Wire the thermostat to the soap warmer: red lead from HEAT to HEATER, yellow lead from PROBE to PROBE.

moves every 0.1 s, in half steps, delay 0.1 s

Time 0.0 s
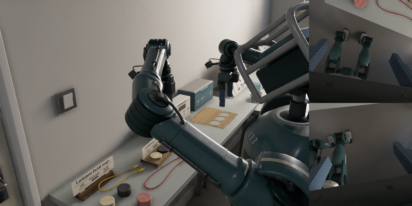C522 R569615533500600501547500588110e637589544 L501600467500600498545502589110e494562395

hold
B503498498
B509491492
B517483485
B524476479
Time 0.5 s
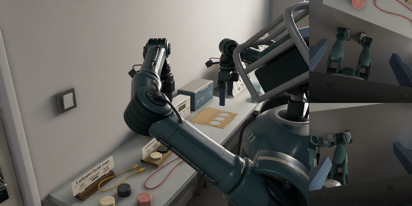C522 R570615538500600501549499587110e638589548 L500600474500600499547501588110e492562402

B529471476
B531469474
B530470475
B527474478
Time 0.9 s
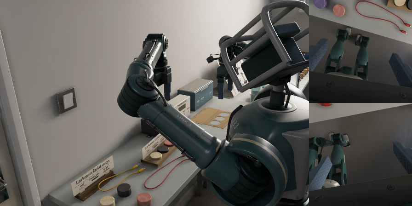C522 R574615560500600501556500583110e643589562 L499600502499600498555502584110e486562427

B520480483
B512488489
hold
hold
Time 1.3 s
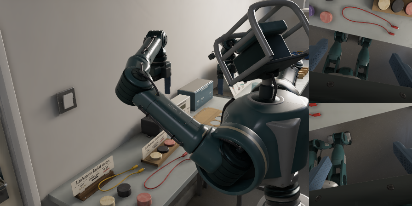C522 R576615566500600500558500581110e645589568 L500600510499600498557502582110e483562440

hold
hold
hold
hold
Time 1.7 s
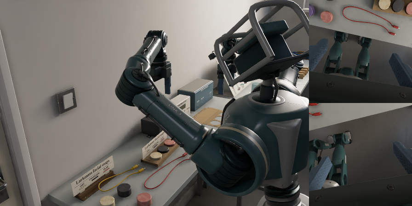C522 R576615566500600501558500581110e645589568 L500600510499600498557502582110e483562439

hold
L495506496502506501460
L490512493504512500460
L487516489506516501460
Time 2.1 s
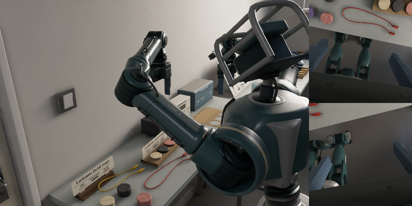C522 R576615566500600501558500581110e645589568 L499601509499600500561501580099e482563437

L487516489506518501460
L487518489506518501460
L486520489508520502460
L482522487508522502460
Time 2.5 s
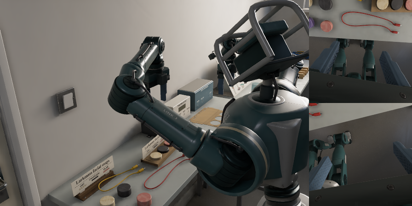C522 R576615566500600501558500581110e645589568 L495606506498600506573497568059e477567432

L480522486508524502500
L480524486509524500500
L480524486509526500500
L479526483510528503500
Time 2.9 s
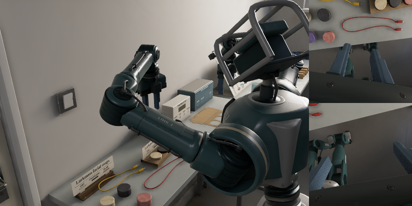C522 R576615566500600501558500581110e645589568 L491611503500599513585493552032e472572425

L479528483510528503500
L479528483511528501500e483524461
L481528484511530501500
L480528482510530503500
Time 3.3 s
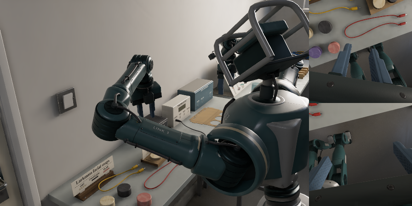C522 R576615566500600501558500581110e645590568 L486617500502598521594491532032e468578417

L478528481510530503500
L477528482511532501500
L478530481511532501500
L478530481513530502500
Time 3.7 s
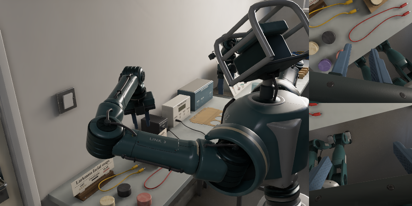C522 R576615566500600501558500581110e645589568 L482623496506596527599490510032e465586408

L477530482513530502500
L477528482510532503500
L478528481510530503500
L480528482511528501500
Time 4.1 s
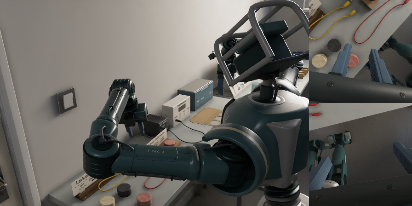C522 R576615566500600501558500581110e645589568 L476630492513593534598492484032e464594400

L480526482511528501500
L479524483510528503500
L481524484510528503500e503516475
L483524485508526502500
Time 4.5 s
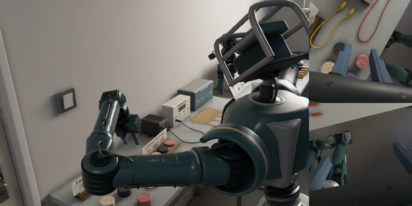C522 R576615566500600501558500581110e645590568 L472636488520590538593496462032e465599394

L483522485508524502500
L485520486509522500500
L486518487506520501500
L490516489506518501500
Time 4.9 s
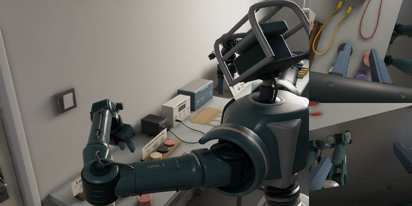C522 R576615566500600501558500581110e645589568 L469640485526588539585499447032e465603390

L490516489506518501500
L490516489506516501500
L491512491506514501500
L494508495
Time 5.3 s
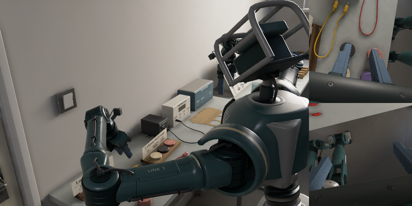C522 R576615566500600501558500581110e645589568 L467643483530587540579502439032e466606388

hold
L500500500
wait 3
R500504500497504501500
R501508503496508503500
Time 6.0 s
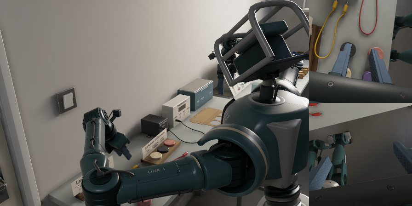C522 R576615566500600501559500581110e645590568 L467643483530587540579502438032e466606388

R501512503495512502500
R501514503492514503500
R499518502491518505500e507520499
R497524501489522504500
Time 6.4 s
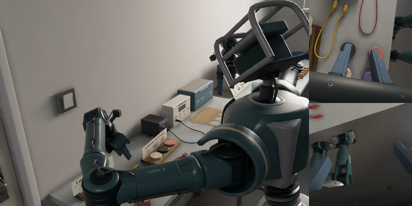C522 R576619566497600495568506573110e646594568 L467643483530587540579502438032e466606388

R496526500488524503500
R491532500485524504500
R487534498483526503500
R483536494481528502500e496544505 Le498500499
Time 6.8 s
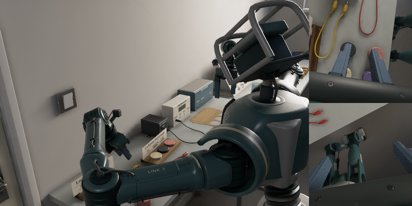C522 R574624566493599486578514561110e646602569 L467643483530587540579502438032e466606388

R478540490479530501500e488552507
R469540485478528500500e482554509
R465542481477528498500e475552510 Le499496502
R458540473478526496500
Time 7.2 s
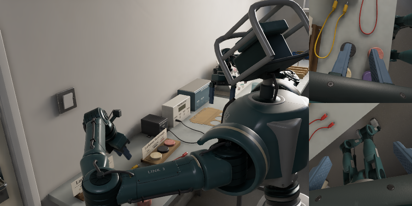C522 R568633564488595472589523539110e642613571 L467643483530587540579502438032e466606388

R451540468476524495500
R445536462478522491500e450548511
R439534455479520488500e443540512
R437532447480518486500e436532513
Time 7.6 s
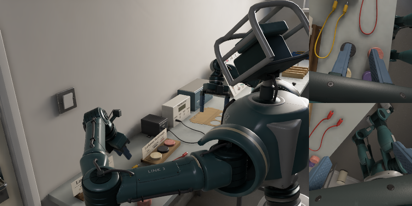C522 R555642555488589457597521516110e631623573 L467643483530587540579502438032e466605388

R436528440484516483500e430528513
R436522436489512481500e422520514
R439520433493510479500e417508511
R443518430498510477500e416500508
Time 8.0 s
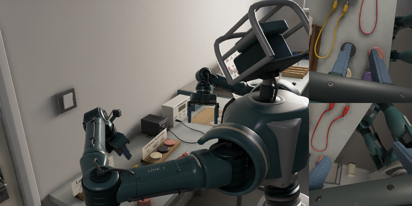C522 R540647541497586449600507504110e614628576 L467643483530587540579502438032e466605388

R447516430503510475500e413490505
R454516434509510476500e412480502
R461516437514510476500e415470501
R468518442518510476500e415462497
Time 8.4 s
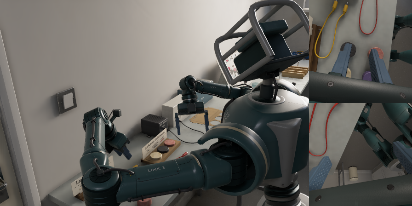C522 R531651528508588453599490498110e595624577 L467643483530587540579502438032e466605388

R473518449525510476500e418456491
R480518459530512479500e424446488
R485520471534512481500e430444484
R487520481536514484500e438442481
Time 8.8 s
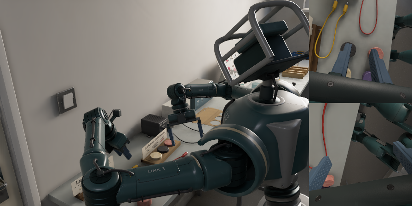C522 R525656518522593471595473486110e577613574 L467643483530587540579502438032e466606388

R491520491539516488500e442440477
R495518502540516490500e450440476 Le498496499
R495516511539516492500e457440475
R493512519538518494500e462442473
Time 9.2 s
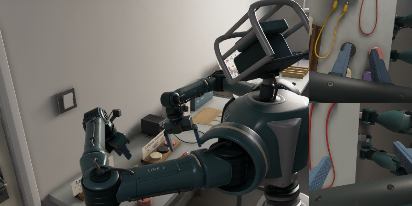C522 R524661518529596496590472466110e566600569 L467643483530587540579502438032e466605388

R495508524538518499500e467444471
R497506530536516499500e474448472
R496502531533514500500e478452472
R496498531530512503500e482458473
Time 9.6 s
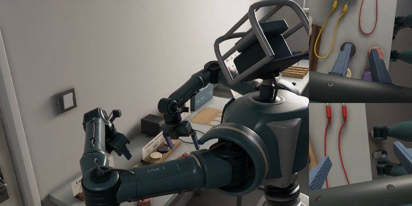C522 R522663524532593519583482448110e559588563 L467643483530587540579502438032e466605388

R497496530527512504500e486462478
R498496528525510503500
R498496523521508503500e491476482
R498496517514506502500
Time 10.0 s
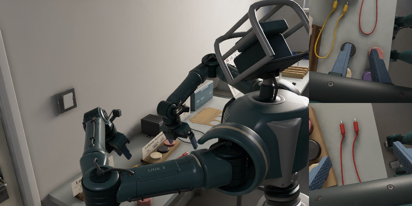C522 R522662531532588536578497438110e557582558 L467643483530587540579502438032e466605388

R498496513510506503500e496484489
R501498507
hold
R500500500
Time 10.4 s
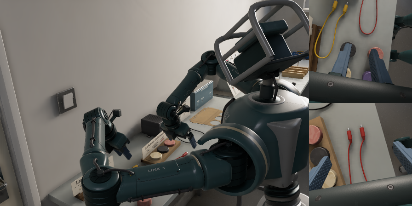C522 R522661533532586539577501436110e557579557 L467643483530587540579502438032e466605388

hold
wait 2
R500502500500500500460
R501506503500500500460
R504510506500500500460
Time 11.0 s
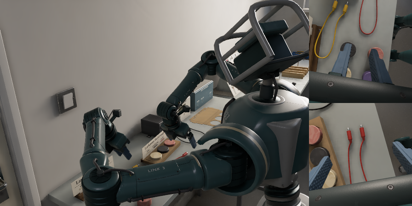C522 R522662533532586539577501436099e557580557 L467643483530587540579502438032e466605388

R507516508500500500460
R511518510500500500460
R511522510501500498460
R512524512501500498460
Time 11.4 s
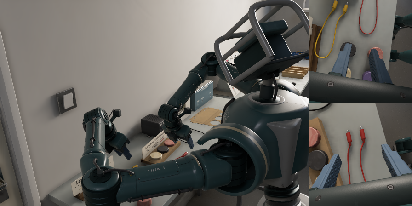C522 R524666535532586539577500436063e557582559 L467643483530587540579502438032e466605388

R512526512500500500465
R511526514
R514526513
R514526513
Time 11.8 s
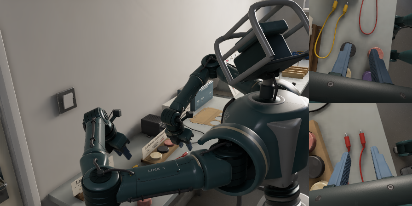C522 R526672538532586539577500436028e558585561 L467643483530587540579502438032e466605388

R512526512
R510526511
R511524510
R509520509
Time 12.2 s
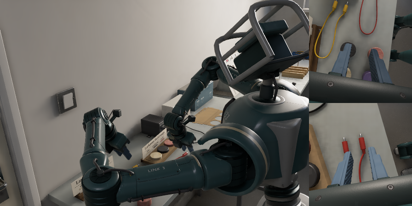C522 R529677541532586539577500436028e559588562 L467643483530587540579502438032e466605388

R509518509502502501500
R508514506
R503508504500500500500
hold
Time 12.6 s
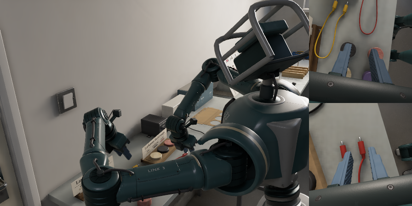C522 R530680542532586540576501436028e560589563 L467643483530587540579502438032e466605388

R500500500
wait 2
R502504501
R503508504
R503510504
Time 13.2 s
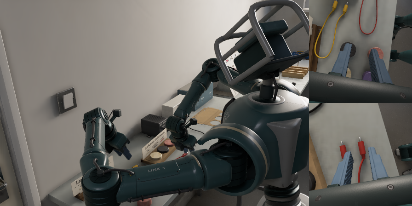C522 R531681542532586539576501436028e560590563 L467643483530587540579502438032e466605388

R503510504
R505510504
R505510504
R503510504
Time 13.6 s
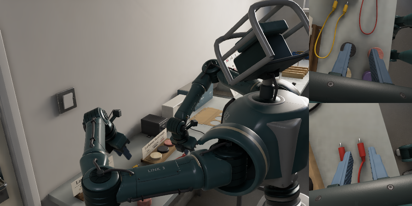C522 R531683543532586539576501436028e560591564 L467643483530587540579502438032e466605388

R503510504
R505510504e507518508
R505510504500502500500
R505510504
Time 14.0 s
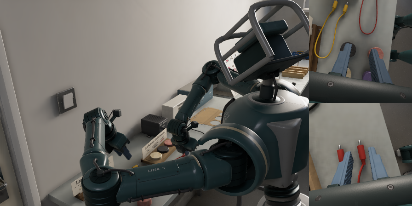C522 R532686544533586539576501435028e561594565 L467643483530587540579502438032e466606388

R504510502
R504508502
hold
hold
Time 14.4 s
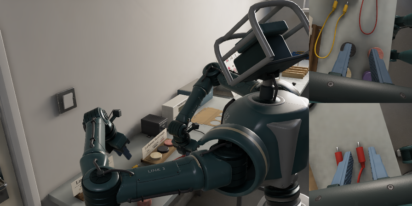C522 R533687545533586539576501435028e562595565 L467643483530587540579502438032e466605388

hold
R500500500497500501472
hold
R500500500500500500500
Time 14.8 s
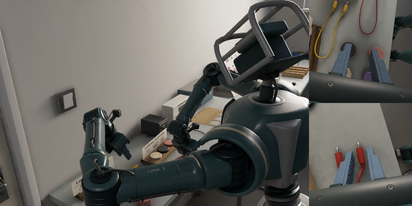C522 R533687545532587538576500435014e562595566 L467643483530587540579502438032e466605388

hold
hold
hold
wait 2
R503492504 L509504509500500500496
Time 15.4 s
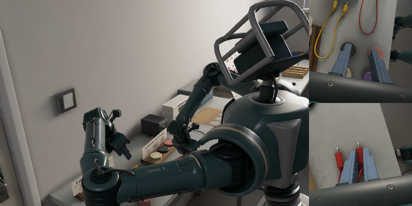C522 R533687545533586538576500435011e562595566 L467643483530587540579502438032e466605388

R507482508 L517508519
R512476512 L523512526
R513476515 L527514531
R515476516 L531514533
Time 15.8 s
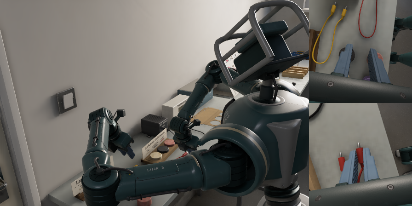C522 R535683547532586538576501435011e566592568 L472645488530587540579502438028e465607392

R515476519503500499500 L532514535500502500500
R519480520 L533514538
R521486521e537506520 L536518540
R522490524e545518526 L542520542
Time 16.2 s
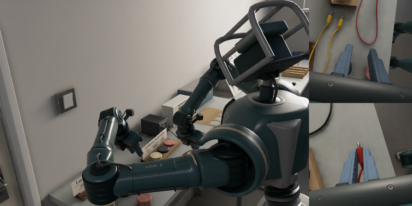C522 R539678551532586539576501435011e572590571 L479649496530587540578502438028e464608400

R526492528500498500500 L543520545
R525492530 L543520545
R527492531 L540520546e500502551
R526490533500498500500 L539520548
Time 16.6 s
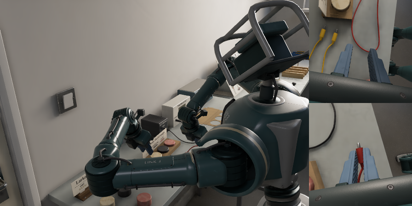C522 R545676559532586540577501436011e582590575 L489654508530587540578502437028e463609410

R527490535e550506515 L539520548
R529492536501498498500e554516517 L543520549500500500500
R529494536 L544520552
R529496536 L544522552
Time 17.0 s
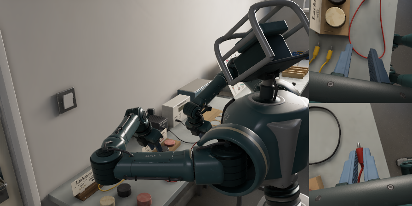C522 R551675566532586540578501437011e594592578 L498658518530587539578501437028e465611423

R529494536500498500500 L544522548
R529496536e556512507 L541522544
R529498536 L540520541
R529500536e552516503 L539518543
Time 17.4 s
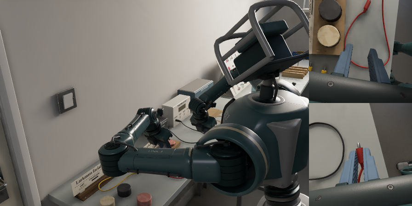C522 R558674574531586540578501438011e605594579 L507663528530587539578501437028e468613434

R529498536500498500500 L536518542
R527498535 L535516539
R525498532 L532516535
R521498530 L529514532500502500500e518500536
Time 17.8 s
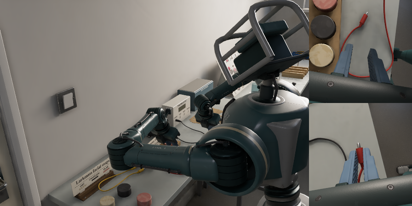C522 R564673582531586540579501438011e616597579 L516667537530587539578501437028e473616444

R520500527502498501500e538518496 L525512530
R520500527 L523510526
R518500522 L521510521
R510498511 L512506512
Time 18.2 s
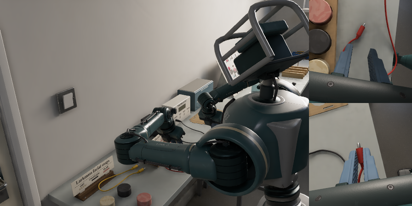C522 R568673587530586541579501439011e623599578 L520669543531587539577501437028e476616451

R503498504
L500500500
R500500500
L500502500
L503506504500504500500
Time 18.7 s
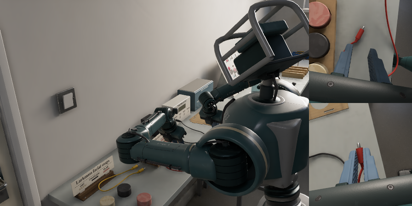C522 R568673588530586541579501439011e624599578 L521669543531587539577501437028e477616451

L505512509500508500500
L506516510500512500500
L508520511500514500500
L507522512500514500500
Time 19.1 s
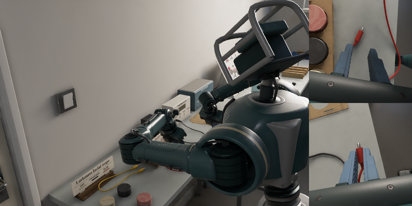C522 R568673588530586541579501439011e624599578 L522673545534587536572501431028e479619454

L509524513500516500500
L509526513502516501500
L508524515502516501500
L507524512500514500500
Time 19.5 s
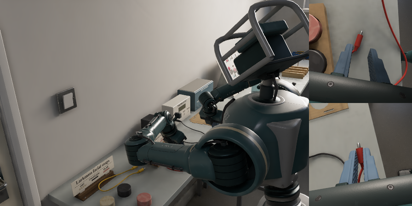C522 R568673588530586541579501439011e624599578 L524679548538587532562502421028e484623458

L508522511500514500500
L506518510500512500500
L505512509500508500500
L505508504
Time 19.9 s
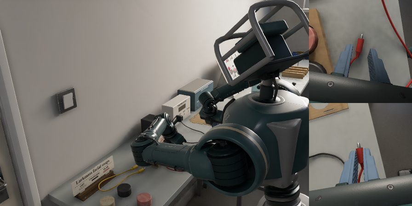C522 R568673588530586541579501439011e624599578 L525682550541587529556501417028e488625461

L502504501500502500500
hold
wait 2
L499502502
L501504503
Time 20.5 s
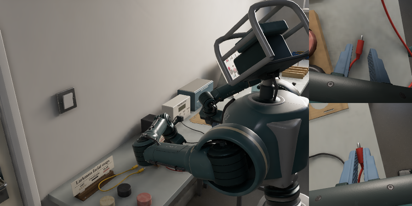C522 R568673588530586541579501439011e624599578 L525683550541587528555501416028e488626462

L503506504
L505510504501500503500
L505510504
L503510504
